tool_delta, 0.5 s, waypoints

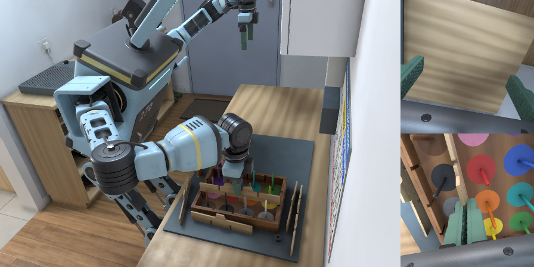R 47 669 708, 1 100 0, 34 0 94, 3. L 152 442 1326, 0 100 0, 33 0 94, 110. Base. Camera 751, -5 55 83, 100 9 0

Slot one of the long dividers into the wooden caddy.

R500500507500499500497 L500500500
